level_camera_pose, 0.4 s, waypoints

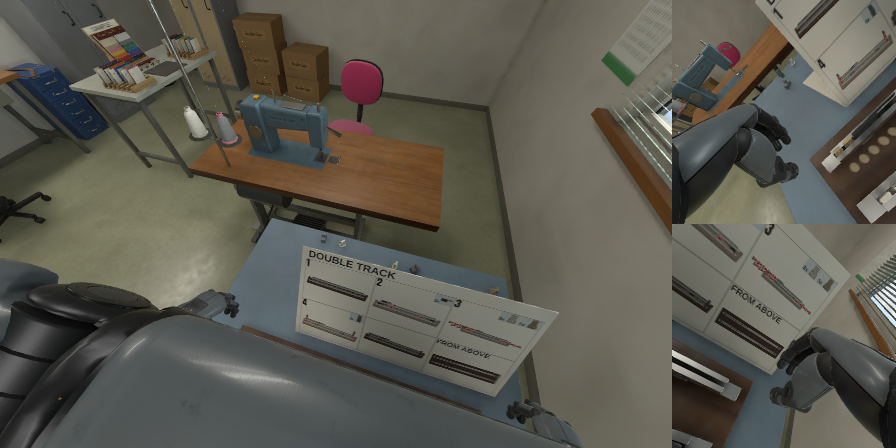R 370 615 -74, 0 100 0, 37 0 93, 29, tips 17 24 123, 26 69 125, 6 70 124, -13 40 66. L -286 603 134, -7 100 -6, -44 -9 -89, 29, tips 17 -24 124, 26 -70 125, 6 -69 124, -13 -40 66. Base. Camera 743, 0 81 59, 100 0 0
R592654231500600500537500593029t500500500i500500500m500500500r500500500 L429651283493600494456491411029t500500500i500500500m500500500r500500500 B500500500

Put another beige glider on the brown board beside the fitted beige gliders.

R592654232500600500537500593030 L437640320487599490421484441030r500499499
